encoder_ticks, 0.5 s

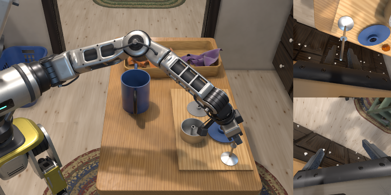R joints -16 124 30 104 124 -92 28, 377 -343 276, 0 0 -100, 0 100 0, 110. L joints -58 132 25 58 -77 54 -117, 557 589 135, 26 43 -87, -86 51 0, 32. Torso joints 430. Base. Camera 853 -101 926, -54 50 -67, 67 74 2
1862,3457,2392,3228,3457,1007,2367,110,1389,3546,2332,2709,1168,2661,715,32,430,0,0,2048

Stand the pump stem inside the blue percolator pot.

1862,3457,2392,3228,3457,1007,2367,110,1387,3547,2331,2710,1168,2658,717,0,430,0,0,2048
